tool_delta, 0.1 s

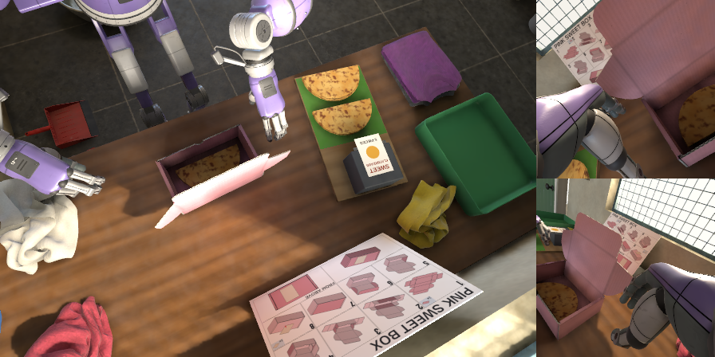R -321 624 174, 29 95 11, 78 -17 -60, 40, tips 15 19 124, 23 74 125, 6 74 125, -10 40 66. L 44 704 358, 0 100 0, -46 0 89, 96, tips 15 12 123, 21 -102 125, 4 -106 125, -12 -106 122. Base. Camera 843, 8 96 27, 100 -8 0

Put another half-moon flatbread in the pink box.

R500500500500500500501t500500500i500501500m500500500r500500500 L450509505499500503500t500502500i500496499m500498500r500499500 B500500500
